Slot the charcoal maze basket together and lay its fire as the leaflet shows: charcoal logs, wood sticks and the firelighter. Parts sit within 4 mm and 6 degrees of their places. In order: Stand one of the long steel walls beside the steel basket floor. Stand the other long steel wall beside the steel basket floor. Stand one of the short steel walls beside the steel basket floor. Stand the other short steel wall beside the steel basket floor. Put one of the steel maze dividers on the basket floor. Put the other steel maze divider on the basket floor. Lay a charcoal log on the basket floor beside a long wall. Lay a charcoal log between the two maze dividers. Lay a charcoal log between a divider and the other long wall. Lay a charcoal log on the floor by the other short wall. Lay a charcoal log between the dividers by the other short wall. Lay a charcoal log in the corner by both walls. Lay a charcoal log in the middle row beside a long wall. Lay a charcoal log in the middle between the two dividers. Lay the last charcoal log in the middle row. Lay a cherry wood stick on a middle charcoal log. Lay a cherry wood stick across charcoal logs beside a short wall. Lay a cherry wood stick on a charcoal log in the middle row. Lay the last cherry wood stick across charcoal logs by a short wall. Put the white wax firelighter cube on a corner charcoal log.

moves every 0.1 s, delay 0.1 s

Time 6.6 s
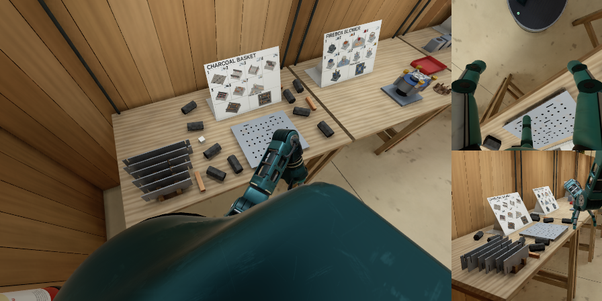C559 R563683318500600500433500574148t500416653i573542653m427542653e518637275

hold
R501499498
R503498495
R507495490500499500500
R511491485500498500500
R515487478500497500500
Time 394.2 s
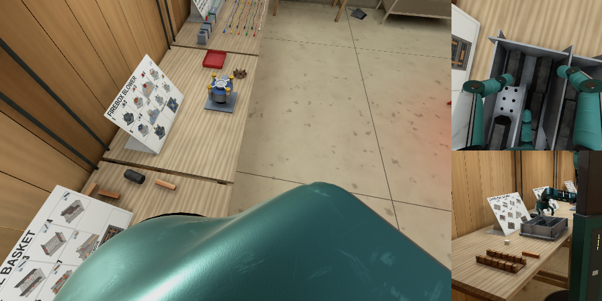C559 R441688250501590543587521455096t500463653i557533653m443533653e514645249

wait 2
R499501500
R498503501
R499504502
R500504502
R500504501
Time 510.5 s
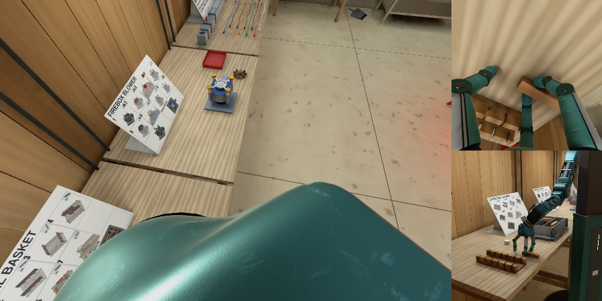C559 R441710130496599488598502480054t500435652i520512655m485509655e480632193

Rm499501498
Rm495503499
Ri505503500m494504499
Ri508505500m493504499
Rm492505500
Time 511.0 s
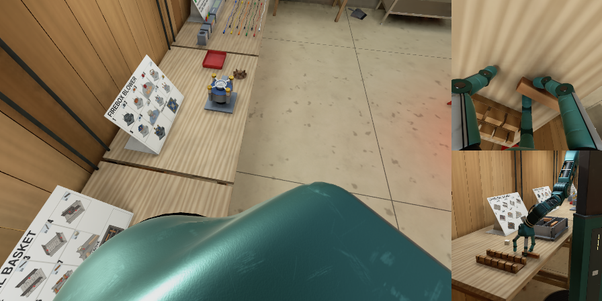C559 R441710130496599489598502480058t500435652i520512654m480512653e480632192

Ri511506501m496502501
Ri510506503m499500502
Ri506503502
Ri500500502
Ri495497501
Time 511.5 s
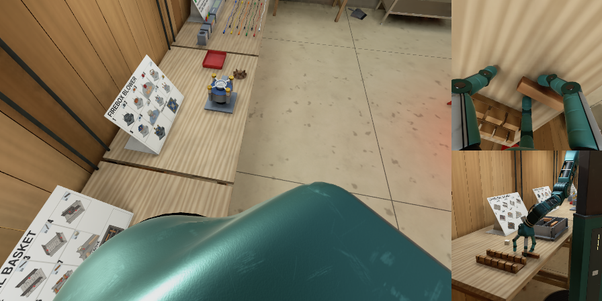C559 R441710130496599489598502480066t500435652i527515655m475514655e480632192

Ri494496501
Ri494496501
Ri493496500
hold
Ri499499499
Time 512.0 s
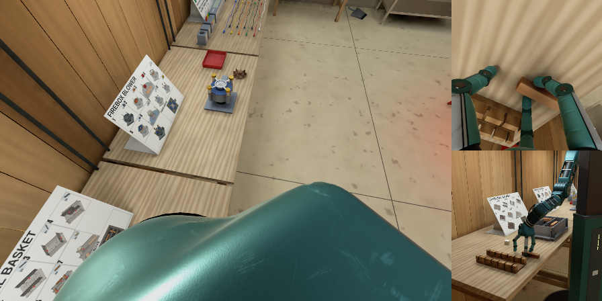C559 R441710130496599489598502480060t500435652i518511656m476514655e480632192

Ri505503499
R500499500i506504499
R501497500i506504499
R502493499i506503499
R503491499i503501499m500500499
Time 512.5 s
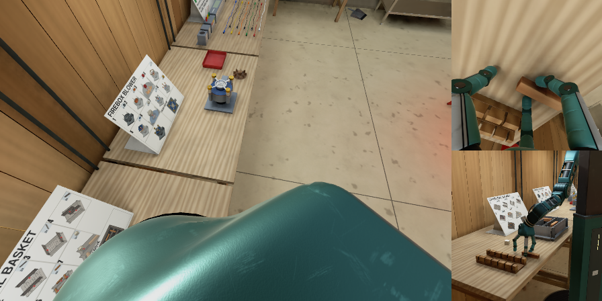C559 R441709130496599489598502480064t500435652i524514654m476514655e481633193

R505489499m499500498
R508489498i500500499
R513490496500501502500
R516493495500501503500
R515496495500501503500
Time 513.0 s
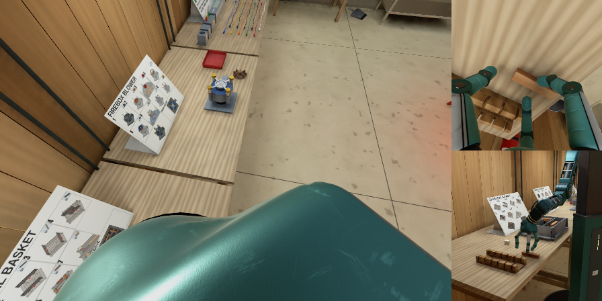C559 R447703128493599488598504479066t500435652i525515653m475514653e484634194

R511498496501501503500
R506499498
R502500499
hold
hold
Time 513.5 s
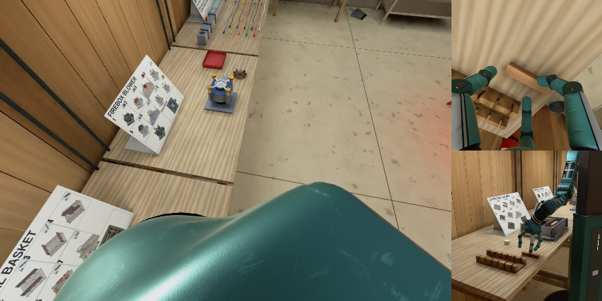C559 R450703127490599489597507478066t500435652i525515653m475514653e486633193

Rt500515500
Rt500522501
Rt500512504
Rt500520499
Rt500527493
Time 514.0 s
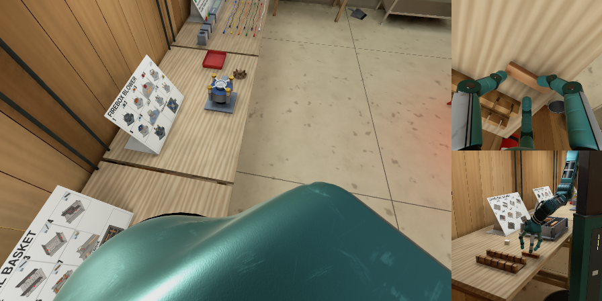C559 R449703127490599489597507478053t500455655i525515653m475514653e486633193

Rt500527493
Rt500522492
Rt500518493
Rt500517493
Rt500515494
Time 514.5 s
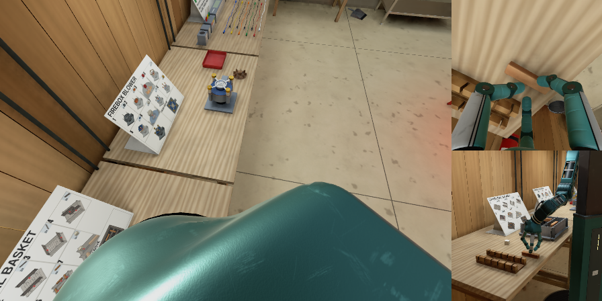C559 R449703127490599489597507478027t500493643i525515653m475514653e486633192

Rt500514493
Rt500514492
Rt500513492
R500501500t500513491
R500502500t500513486
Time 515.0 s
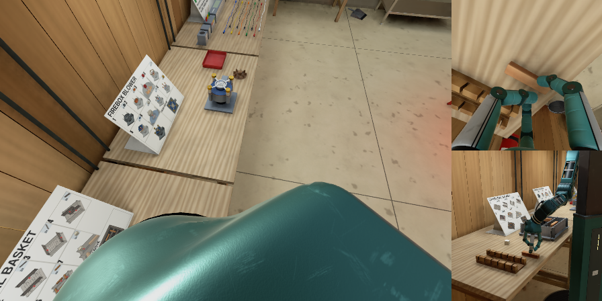C559 R449703127491599489597507478032t500515631i525515653m475514653e486633192

R500503500t500509491
R500504501t500504494
R500505501t500500497
R500506501t500500498
R500506500t500500497
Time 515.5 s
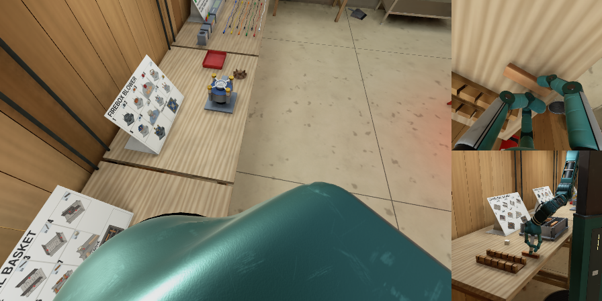C559 R449706127490599489597507478038t500523620i525515653m475514653e486633192

R501507500t500501496
R501507500
R500507501t500501496
R500505500
R500503500
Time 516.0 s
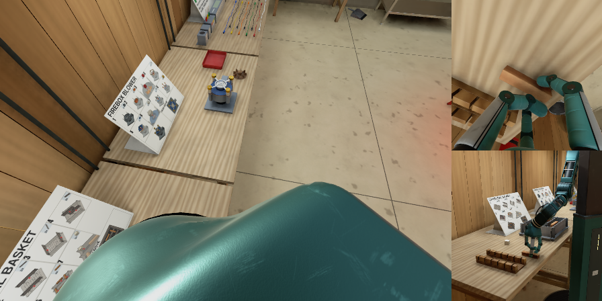C559 R450709127491599489597507478039t500525614i525515653m475514653e485632191

R500501500
Rt500500501
hold
Rt500500502
Rt500500502
R499500501t500500503
R498499502
R498499502t500500503
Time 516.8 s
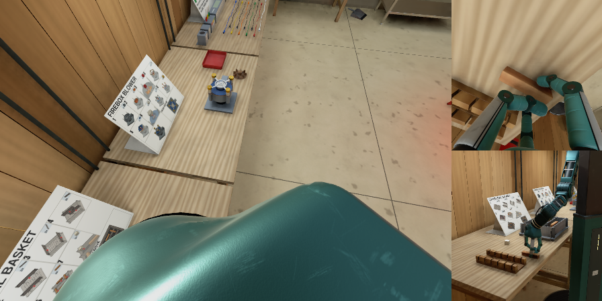C559 R449709128490599489597507478039t500525618i525515653m475514653e485632191

hold
Rt500500501
hold
Ri492496500m508495500
Ri493496501
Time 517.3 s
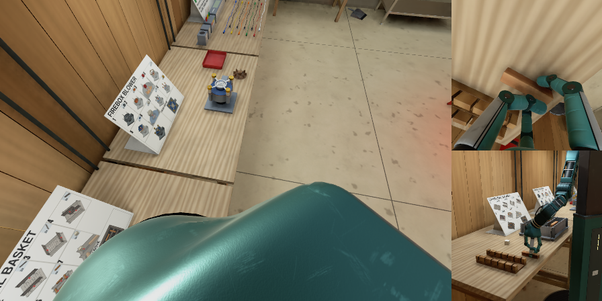C559 R449709128491599489597507478037t500525619i524514653m476514653e485633191

Ri492496500m508495499
Ri495497499
Ri495497499m504498499
Ri492496498m505497499
Ri490494497m507496498
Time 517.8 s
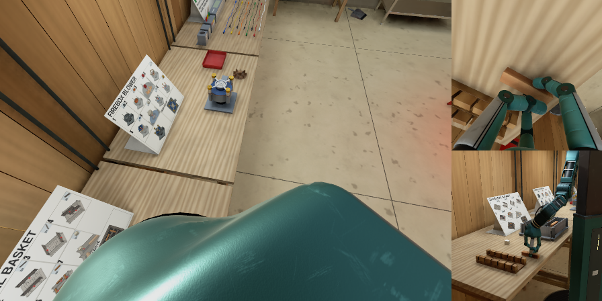C559 R449709128491599489597507478027t500525619i518510653m482510653e485633191

Ri489494496m509495497
Ri488493495m511494496
Ri488493494m512493495
Rm513492494
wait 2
R500499500
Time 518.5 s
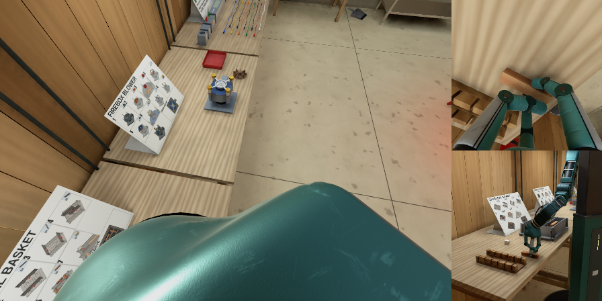C559 R449709128491599489597507478026t500525619i517510654m483510654e485633191

R500497500
R500495500
R500493500
R500491501
R500489502
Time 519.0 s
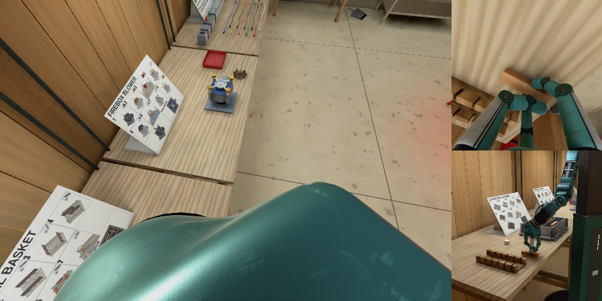C559 R449707128490599489597507478026t500525619i517510654m483510654e485633193

R501490502
R501493502
hold
R500499500
hold
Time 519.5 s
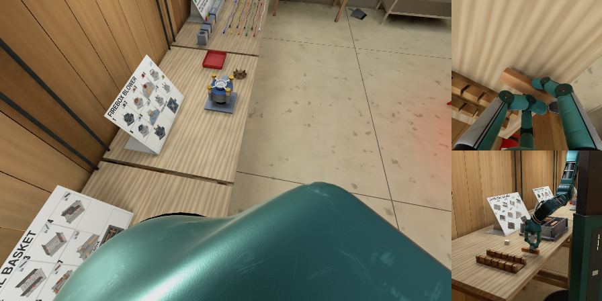C559 R449703129491599489597507478026t500525619i517510654m483510654e486634194

hold
R500498502
R500495504
R499491508
R499487511
R499483515
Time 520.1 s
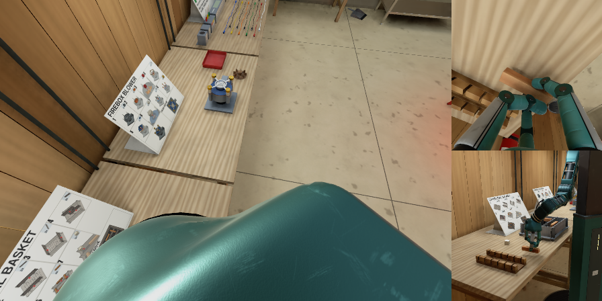C559 R449700131491599489597507478026t500525619i517510654m483510654e486637198

R499479518
R499476523
R499475526
R499479529
R500485532
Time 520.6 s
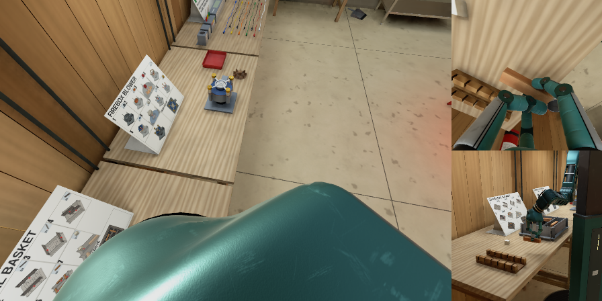C559 R449689142490599489597507478026t500525619i517510654m483510654e488642209

R501491535
R501494537
R501496538501501500500
R501497539
R501497539500501500500
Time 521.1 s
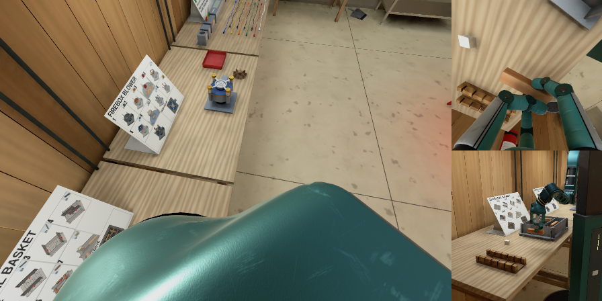C559 R449685161490599489597507478026t500525619i517510654m483510654e491647225

R501497538
R501497537
R501497538501501500500
R501497538
R501498538
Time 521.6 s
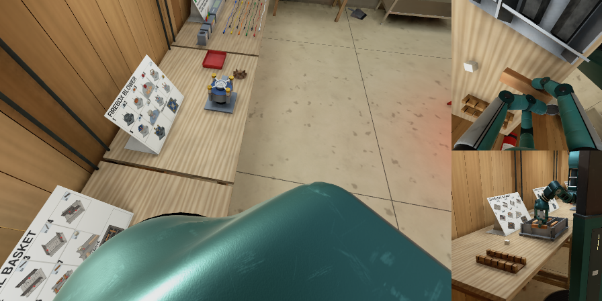C559 R450683181490599489597507476026t500525619i517510654m483510654e497648242

R501498539500501500500
R501497539
R501497538
R501499536
R502500530
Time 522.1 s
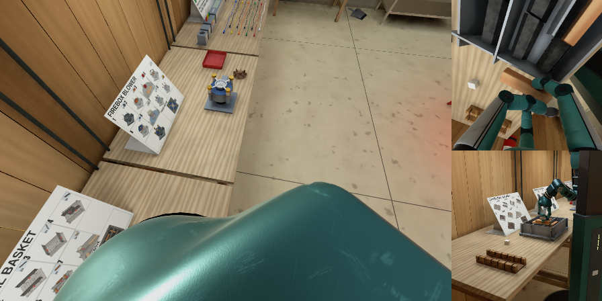C559 R450682201491599489597507476026t500525619i517510654m483510654e508645257

R502501525501501501500
R501502518
R501503512
R500503507
R500502504
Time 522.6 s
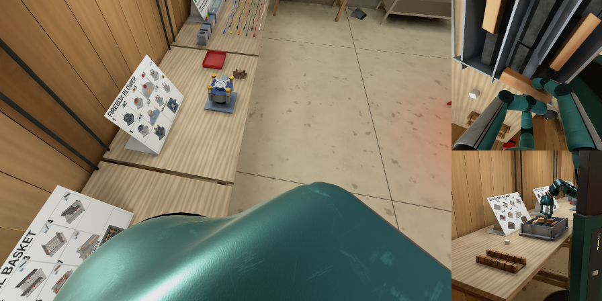C559 R451682211490599490597507475026t500525619i517510654m483510654e515642263

hold
hold
hold
R500502499501500500500
R500504499501499500500
R500507498502499501500
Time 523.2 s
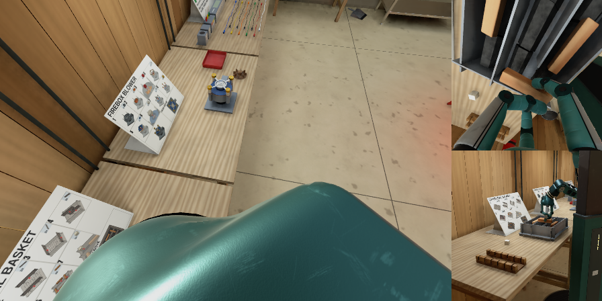C559 R451683212490599491597508475026t500525619i517510654m483510654e515642263

R500509498503499501500
R500512498
R500512499
R500513499
R500512500
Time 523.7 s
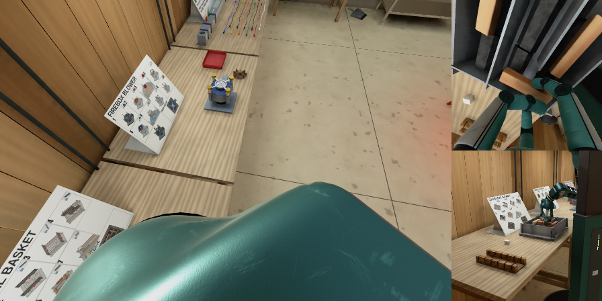C559 R451689211489599493597509476026t500525619i517510654m483510654e514642263

R500509500
R500505500
hold
hold
R500500500
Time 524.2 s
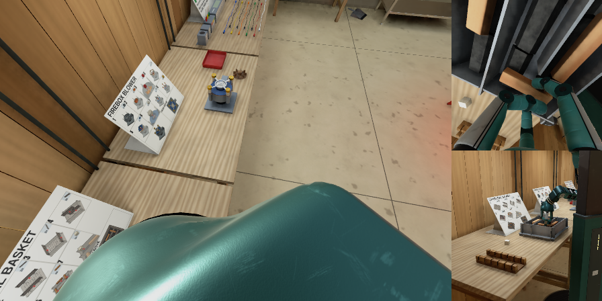C559 R451692211489599493597509476026t500525619i517510654m483510654e514642264

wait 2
R500501499501500501500
R499501498
R499502498
R500502499
R500502500
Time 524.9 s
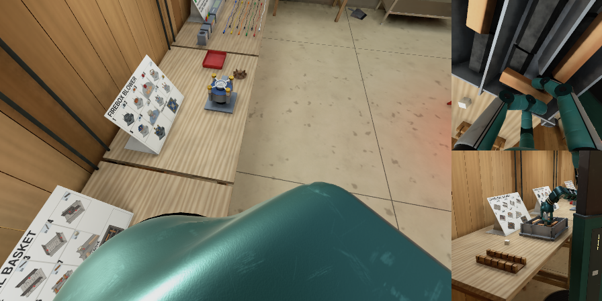C559 R451693210488599494597510477026t500525619i517510654m483510654e513642264

R500502500
hold
R500500500
hold
hold
Ri503502498m497502498
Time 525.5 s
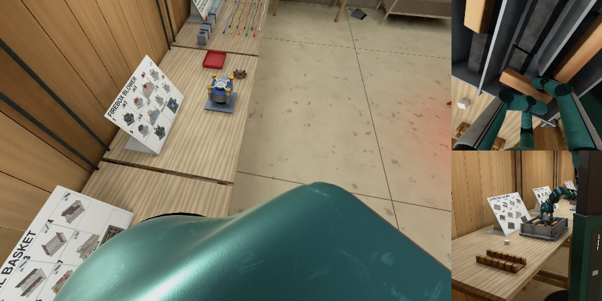C559 R451694210488599494597510477026t500525619i517510654m483510654e513642264

Ri506504499m494504499
Ri506504499
Ri504502499m496502499
Ri499499500m501500500
Ri497498500m503498500
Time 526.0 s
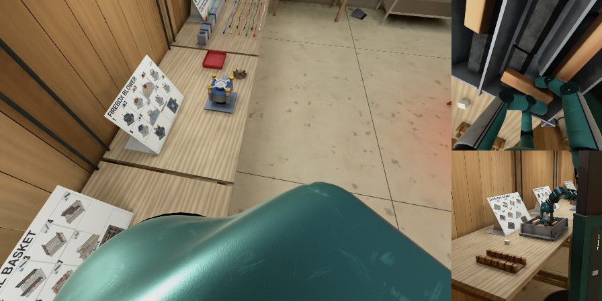C559 R451694210488599494597510477034t500525619i522513652m479512652e513642264

Rm506497501
Rm504498501
Ri499499500m501500500
Rm499501499
Ri498499501m498501499
Ri497498501
Ri498499500
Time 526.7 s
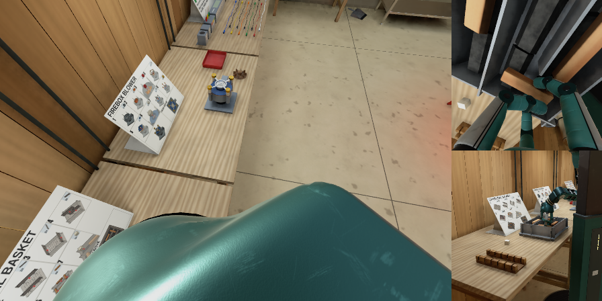C559 R451694210488599494597510477029t500525619i519511653m481511652e513642264

Ri503502499m497502500
Ri506504499
Ri506504499
Ri502501500m497502501
Rm497502501
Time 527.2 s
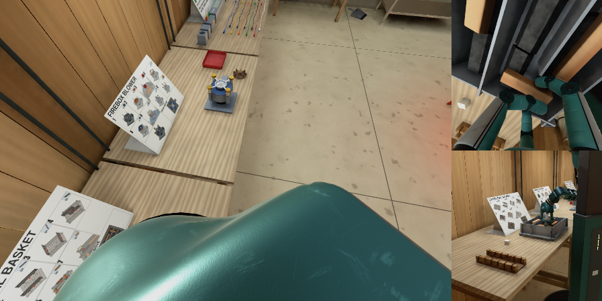C559 R451694210488599494597510477035t500525619i523513652m478512652e513642264

Ri498499501m496502502
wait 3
Rm498501500
Rm499500499
Rm500500499
Ri501500500m500500499
hold
R500499500
